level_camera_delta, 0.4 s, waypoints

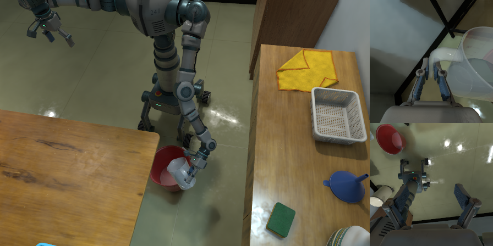R -581 686 836, 0 100 0, -93 0 36, 96. L -59 1226 382, -53 37 -77, -46 63 62, 9. Base. Camera 1712, -5 86 51, 100 6 0

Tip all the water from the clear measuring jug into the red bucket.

R500500500500500500500 L491490513481500487491 B500500500
